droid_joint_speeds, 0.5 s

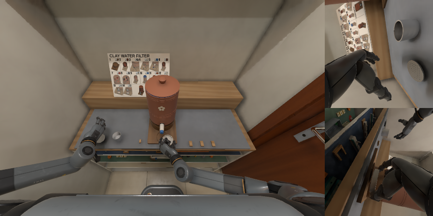R joints 9 42 -77 96 -82 -46 53, 415 -36 56, 89 -20 -41, 28 95 15, 43, tips 17 8 124, 27 89 125, 6 45 64, -14 43 56. L joints 4 86 -65 112 -51 -57 75, 456 418 130, 51 70 -50, -84 52 -12, 96, tips 17 13 122, 29 -106 123, 6 -107 124, -18 -106 121. Torso joints 775. Base. Head 0 50. Camera 127 0 725, 64 0 -77, 0 -100 0

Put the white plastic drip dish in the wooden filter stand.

[0.09, -0.17, 0.02, -0.14, 0.05, 0.08, -0.06, 0.71, 0.000, 0.000, 0.000, 0.000, 0.000, 0.000, 0.000, 0.000, 0.000, 0.000, 0.000, 0.000, 0.00, 0.00, 0.00, 0.00, 0.00, 0.00, 0.00, 0.00, 0.000, 0.000, 0.000, 0.000, 0.000, 0.000, 0.000, 0.000, 0.000, 0.000, 0.000, 0.000, 0.000, 0.000, 0.000, 0.000, 0.00, 0.00]
